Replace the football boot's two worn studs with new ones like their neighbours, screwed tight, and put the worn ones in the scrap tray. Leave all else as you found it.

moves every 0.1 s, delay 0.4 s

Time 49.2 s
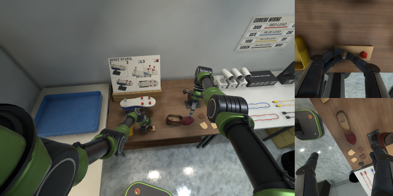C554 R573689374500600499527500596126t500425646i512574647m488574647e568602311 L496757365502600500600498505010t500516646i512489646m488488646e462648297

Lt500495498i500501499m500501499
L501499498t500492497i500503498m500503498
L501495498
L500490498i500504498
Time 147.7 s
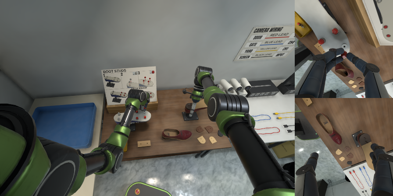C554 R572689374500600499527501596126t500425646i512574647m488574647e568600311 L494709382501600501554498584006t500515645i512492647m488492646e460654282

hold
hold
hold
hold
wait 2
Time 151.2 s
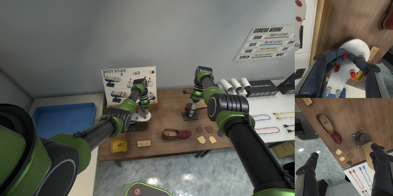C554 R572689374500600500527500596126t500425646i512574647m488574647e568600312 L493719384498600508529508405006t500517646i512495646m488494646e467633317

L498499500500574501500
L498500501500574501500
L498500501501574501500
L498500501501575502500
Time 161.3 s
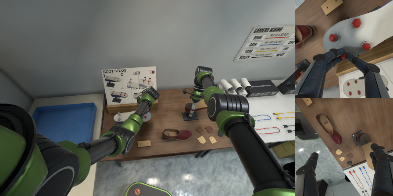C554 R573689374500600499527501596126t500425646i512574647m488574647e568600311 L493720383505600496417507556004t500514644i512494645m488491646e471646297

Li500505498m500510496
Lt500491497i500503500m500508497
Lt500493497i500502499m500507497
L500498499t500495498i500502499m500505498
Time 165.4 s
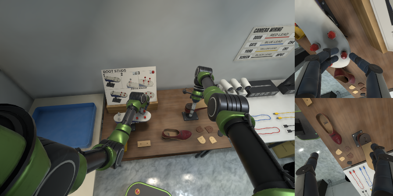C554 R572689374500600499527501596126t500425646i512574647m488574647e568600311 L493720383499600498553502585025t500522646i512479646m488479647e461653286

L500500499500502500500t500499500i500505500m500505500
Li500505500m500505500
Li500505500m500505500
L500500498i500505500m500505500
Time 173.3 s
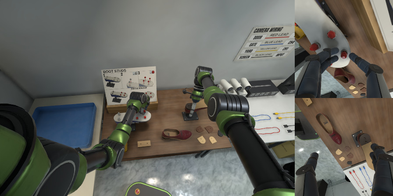C554 R573689374500600499527501596126t500425646i512574647m488574647e568600311 L493720383499600497553503585025t500522645i512479647m488479647e461652286

L500499498t500495500i500505500m500505500
L501499498
L501499498500501500500t500495500i500506500m500506500
L501500498t500498500i500506500m500506500
Lt500501500i500506500m500506500
L501500498500501500500t500501500i500506500m500506500
Li500506500m500506500
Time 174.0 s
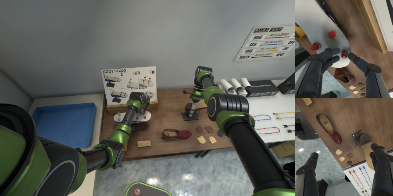C554 R573689374500600499527501596126t500425646i512574647m488574647e568600311 L493720383498600497553503585018t500518645i512483647m488483647e461653286

L500499499501504500500i500506500m500506500
L499499499500521500500t500498499i500502499m500501499
L499499499500542500500t500494498i500504498m500503498
L500500500499559500500t500491497i500506497m500505497
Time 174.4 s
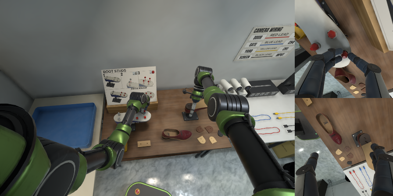C554 R572689374500600499527501596126t500425646i512574647m488574647e568600311 L493720383498600497554503584012t500518646i512489647m488489647e461653286

L500500501499569501500t500489496i500507497m500506497
L500499500499573501500t500488496i500507497m500507497
L500498500500575501500t500488495i500507496m500508496
L500498500500575501500
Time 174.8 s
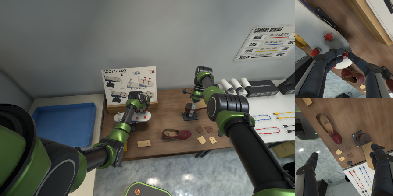C554 R572689374500600499527501596126t500425646i512574647m488574647e568600311 L493720383497600498575504566008t500518645i512493646m488493646e461652288

L500498499500575501500
L500498499499575501500
L499498500499575501500
L499497500499575501500
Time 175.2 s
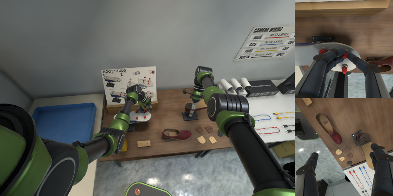C554 R572689374500600499527501596126t500425646i512574647m488574647e568600311 L493720383493600501599507492005t500516645i512495646m488494646e461647298

L499497500499575500500
L500497499499575501500
L499497499499575501500
L499498499499576501500
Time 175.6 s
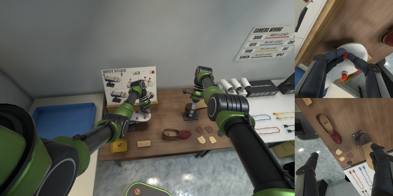C554 R572689374500600499527501596126t500425646i512574647m488574647e568600311 L493720383495600507560508421005t500516644i512495645m488494645e465638312

L499497499499576501500
L500497499500576501500
L500497499501575502500
L499497499501575502500
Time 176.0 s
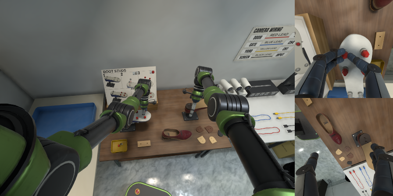C554 R572689374500600499527501596126t500425646i512574647m488574647e568600311 L494720383502600508481508402005t500516644i512495645m488494645e471629320

L499498499501575502500
L499498499501576502500
L500498499502576503500
L500497499503576503500
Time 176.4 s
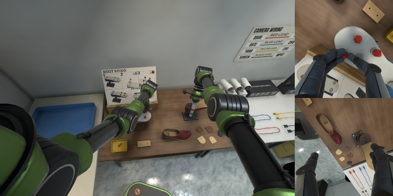C554 R572689374500600499527501596126t500425646i512574647m488574647e568600311 L494720383507600503414508449005t500516644i512495645m488494645e475632316

L500497499503575503500
L500498499503575503500
L500498499504573502500
L500497499504556501500
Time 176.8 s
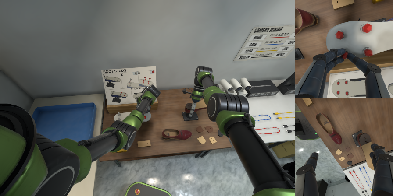C554 R573689374500600499527501596126t500425646i512574647m488574647e568600311 L494720383507600497405507531004t500516644i512495645m488494645e473642303

L499497499503533500500
Li500505498
hold
Lt500492497i500504499m500505498
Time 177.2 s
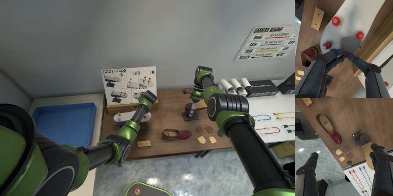C554 R573689374500600499527501596126t500425646i512574647m488574647e568600311 L494720382501600495459505591004t500516644i512495645m488494645e468650291

L500498499t500493498i500504499
Lt500496499i500502499m500503499
L500497499t500499500i500501500m500501500
L500496499500492500500t500501500i500499500m500499500
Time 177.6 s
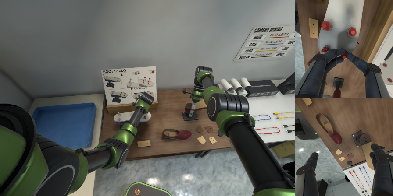C554 R572689374500600499527501596126t500425646i512574647m488574647e568600311 L493720382500600497477503597004t500515644i512494645m488494645e465652287

L500496499500470500500t500502499i500498499m500498499
L500496499499448499500t500503499i500496499m500497499
L500496500499433499500t500506500i500491500m500491500
L499496500499427499500t500507501i500487501m500489501
L499496500499426499500t500504501i500490501
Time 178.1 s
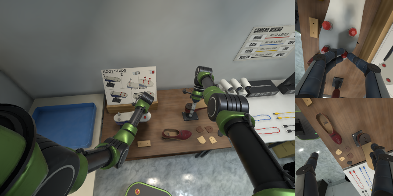C554 R572689374500600499527501596126t500425646i512574647m488574647e568600311 L494720383501600497475503597007t500517645i512493646m488492646e465652287

L499497500499425499500t500500501
L498497500499425499500t500498500
L498498499499425500500t500498500m500499500
L498497498499425500500
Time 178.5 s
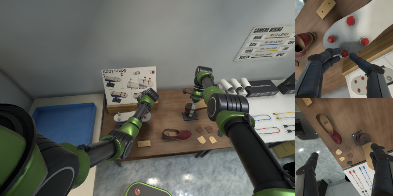C554 R572689374500600499527501596126t500425646i512574647m488574647e568600311 L494719383506600498416506554023t500523645i512483646m488483646e470647295

L498497498499425501500
L498497498499425500500
L499498498498425500500
L499498497499425500500
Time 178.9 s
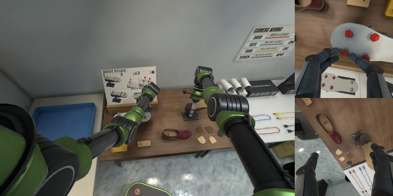C554 R572689374500600499527501596126t500425646i512574647m488574647e568600311 L494719383508600503404508473025t500522645i512480646m488480646e474639307

L499498497499425500500
L498498497499425499500
L498498497499425499500
L499498496500425499500
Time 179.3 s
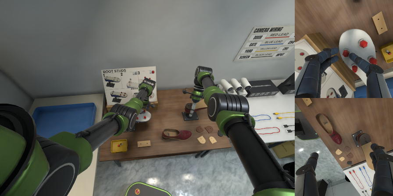C554 R572689374500600499527501596126t500425646i512574647m488574647e568600311 L494719383503600508456508410025t500522645i512479646m488480646e474630317

L499499497500425499500
L499499497500425498500
L499499498500424497500
L500499497500424496500
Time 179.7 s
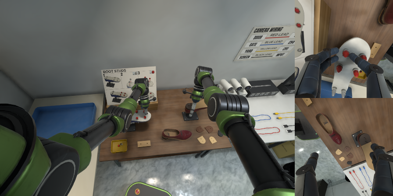C554 R572689374500600499527501596126t500425646i512574647m488574647e568600311 L494719383497600507528508404025t500522645i512479646m488480646e469632317

L500499497500424496500
L500500497501425496500
L501501497502426497500
L501501498503428498500
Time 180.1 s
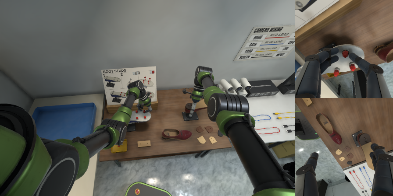C554 R572689374500600499527501596126t500425646i512574647m488574647e568600311 L493719383493600502594507468025t500522645i512479646m488480646e463642306

L502501499503435499500
L502500500503455499500
hold
hold
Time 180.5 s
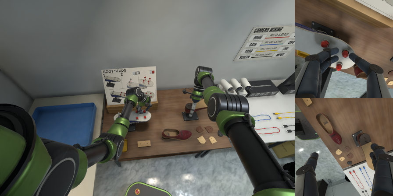C554 R573689374500600499527501596126t500425646i512574647m488574647e568600311 L493719383496600497587505549025t500522645i512479646m488480646e461650293

hold
hold
hold
L500500498500503500500t500492500i500504500m500505500
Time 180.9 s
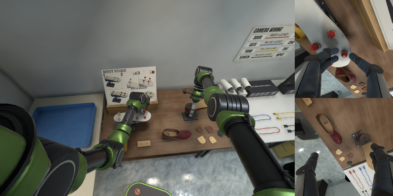C554 R572689374500600499527501596126t500425646i512574647m488574647e568600311 L493719383499600497555503584025t500522645i512479646m488480646e461653286

L500501499500507500500t500491500
L499501499500511500500t500496500i500504500
L499501499500511501500t500501500i500504500m500505500
L499501498500509500500i500504500m500505500
L500501498500505500500i500504500
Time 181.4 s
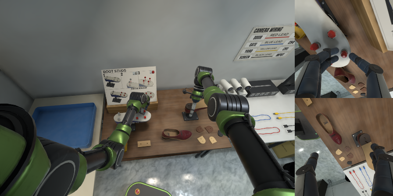C554 R573689374500600499527501596126t500425646i512574647m488574647e568600311 L494719383499600498554502584023t500520645i512480646m488481646e461653286

Lt500496498i500501499m500501499
L500499498500504500500t500486495i500507497m500507497
L500499498500522500500t500478490i500514494m500514494
L499499498499543501500t500472484i500519491m500519490
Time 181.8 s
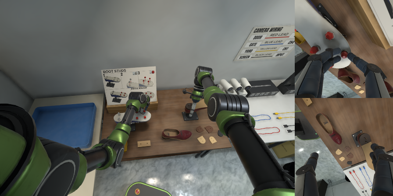C554 R572689374500600499527501596126t500425646i512574647m488574647e568600311 L493720383498600498563503578014t500517646i512485646m488487647e461652287

L499499498499561501500t500475486i500513494m500517492
L499498498499571502500t500476487i500511495
L499498498499576502500t500477489i500510496m500515493
L499498498499577502500t500478489i500509496
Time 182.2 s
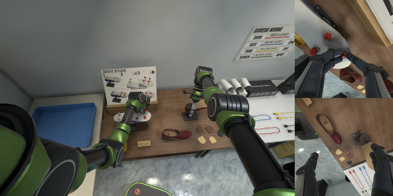C554 R572689374500600499527501596126t500425646i512574647m488574647e568600311 L494720383498600498569503572006t500514644i512492644m488491645e460652287

L499498499499578501500m500514493
L499498499499578500500t500479490
L498498499499578500500i500508497m500513494
L498498499499577500500
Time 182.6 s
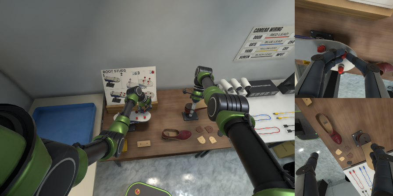C554 R572689374500600499527501596126t500425646i512574647m488574647e567600311 L493720383494600500599506509003t500513644i512493643m488492645e461647297

L498498500499577500500t500480490
L498498500499578500500
L499498501499578501500
L499498501499578501500
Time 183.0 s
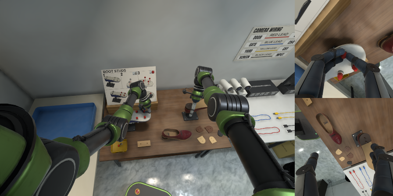C554 R572689374500600499527501596126t500425646i512574647m488574647e568600311 L494721383494600506571508430003t500513644i512494643m488492645e465638311

L500498501499578501500t500481491i500506497m500512495
L500498501499578501500m500511495
L500498501500578501500
L500498501500577501500
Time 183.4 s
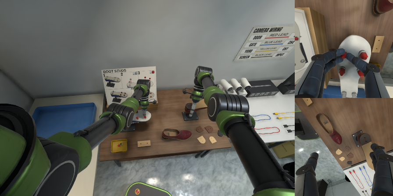C554 R572689374500600500527500596126t500425646i512574647m488574647e568600312 L494721383500600508503508400003t500513644i512494644m488492644e471629320

L501497501501569501500t500480491
L501497500501557502500
L501497500501538502500
L502497499501521501500
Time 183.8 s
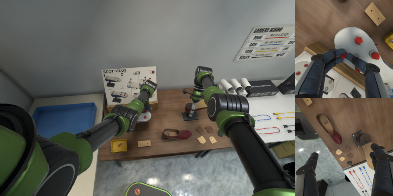C554 R573689374500600499527501596126t500425646i512574647m488574647e568600311 L494721383507600504419508442003t500513644i512494643m488493644e476632316

L502498499
Lt500483491
hold
hold
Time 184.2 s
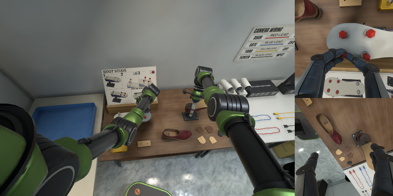C554 R573689374500600499527501596126t500425646i512574647m488574647e568600311 L494720383507600499400507505003t500512644i512493644m488492645e474640306

L502498499501511500500t500484492i500507497m500511495
L503498499501521501500
L503498499501528501500
L503498498501531501500
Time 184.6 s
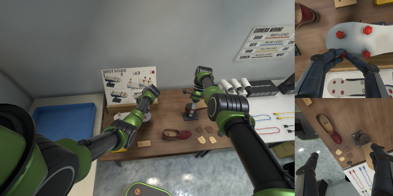C554 R573689374500600499527501596126t500425646i512574647m488574647e568600311 L493720383506600499401507512003t500512644i512492644m488492645e474641304

L503498498501532501500
L503498498501531501500
L503498498501523501500
L502498497501514501500
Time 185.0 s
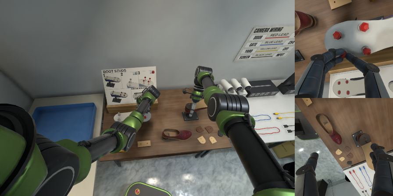C554 R573689374500600499527501596126t500425646i512574647m488574647e568600311 L493720383506600498404506528003t500512644i512492644m488492645e473643301

L502499497t500488496i500507498m500506497
Lt500494499i500504499m500502499
hold
Lt500495498m500501499
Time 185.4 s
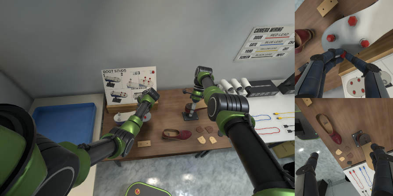C554 R573689374500600499527501596126t500425646i512574647m488574647e568600311 L494720383504600497418505557003t500512643i512491644m488493645e471646296

Lt500497499i500502499m500499500
L502502497t500504501i500496500m500493501
L502501496t500513503i500489502m500485503
Lt500516503i500487502m500483503
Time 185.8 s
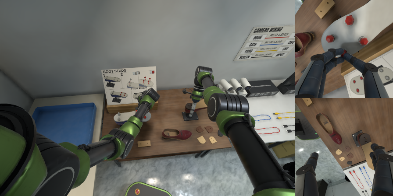C554 R573689374500600499527501596126t500425646i512574647m488574647e568600311 L494719383503600498421503562000t500508642i512491645m488495644e471647296

Lt500516504
Lt500514503
Lt500505501m500498500
Lt500499500
hold
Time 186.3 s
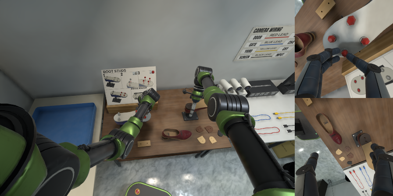C554 R572689374500600499527501596126t500425646i512574647m488574647e568600311 L494719383503600498422504562020t500518644i512481646m488481646e471647296

L499498498
L500498499
L500499499
hold
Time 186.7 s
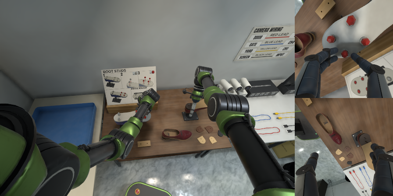C554 R573689374500600499527501596126t500425646i512574647m488574647e568600311 L494720382503600497422504562031t500525646i512478647m488478647e471647295

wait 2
L500499499499481499500t500498500i500501500m500501500
L499500499499466498500t500495498i500503499m500503499
L499499500499467498500t500499500i500501500m500501500
L499499500500479500500t500499500i500501500m500501500
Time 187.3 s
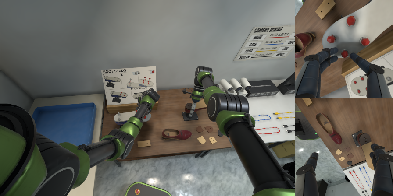C554 R572689374500600499527501596126t500425646i512574647m488574647e568600311 L494720383503600497422504562029t500524646i512478647m488478647e471647295

hold
hold
L499499498500500500500
hold
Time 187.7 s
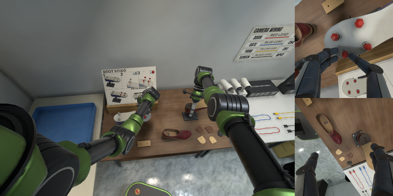C554 R572689374500600499527501596126t500425646i512574647m488574647e568600311 L494720383505600498410506544025t500521645i512479646m488479646e472644299

Lt500495500i500505500m500505500
L500500499500499499500
Lt500495500i500505500m500505500
L500500499500498500500t500495500i500505500m500505500
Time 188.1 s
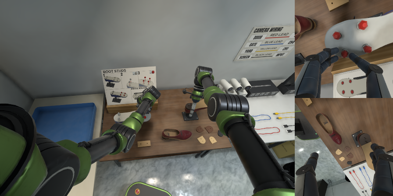C554 R572689374500600499527501596126t500425646i512574647m488574647e568600311 L494720383505600498405505532025t500521645i512480646m488479646e473643300

L499499498500498500500t500501500i500505500m500505500
Lt500496498i500502499m500502499
L500499499t500489495i500506497m500506497
Lt500482492i500511495m500510495
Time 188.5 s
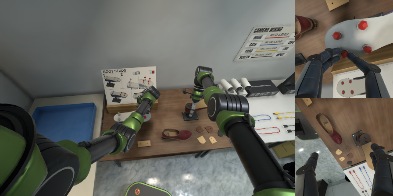C554 R572689374500600499527501596126t500425646i512574647m488574647e568600311 L494720383506600498405506532016t500517646i512484647m488484646e473643301

L501499499500503500500t500477488i500515493m500515493
L501499498500509500500
L502499498500511500500t500479489i500514494m500513495
Li500513494m500512495
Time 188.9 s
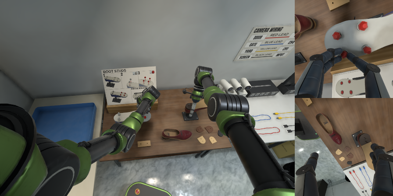C554 R572689374500600499527501596126t500425646i512574647m488574647e568600311 L493720383506600498405506530009t500514645i512489645m488489645e473643301

Lt500480490
Lt500484492i500510495m500508496
Lt500487495i500507497m500505498
Lt500491497i500504499m500502499
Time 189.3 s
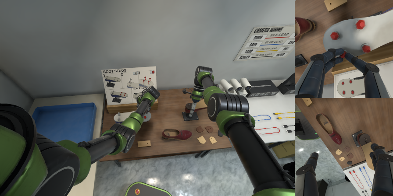C554 R573689374500600499527501596126t500425646i512574647m488574647e568600311 L493720383506600498407506536002t500511643i512491644m488492644e473644300

L502500497500503500500t500495499i500501500m500499501
L502500498501511501500t500495499i500501500m500498501
L502500498501520501500
L501500498501528501500t500493497m500499500
L501500497501531501500t500492497i500503499m500500499
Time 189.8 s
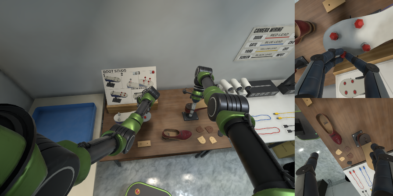C554 R573689374500600499527501596126t500425646i512574647m488574647e568600311 L493720383506600498408506539003t500512644i512491645m488492644e472644300

L501500497501532501500t500491496i500504498
L501500496501531501500i500505498
L501500496501523501500t500494498i500504499m500497502
Lt500497499i500503498m500495502
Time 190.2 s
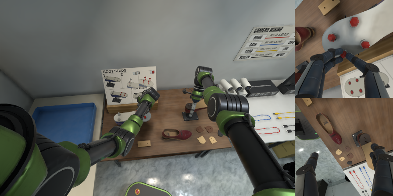C554 R573689374500600499527501596126t500425646i512574647m488574647e568600311 L493720383504600498416505554005t500513645i512490645m488492644e471646297

Li500504498
hold
Li500502499m500498501
Li500501500
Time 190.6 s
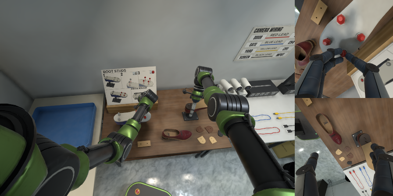C554 R573689374500600499527501596126t500425646i512574647m488574647e568600311 L493720383502600498436503577005t500512644i512488646m488493643e469649292

Lt500498499
Lt500501500i500500501
Lt500502500i500499500m500498500
Lt500503500i500497500m500497500
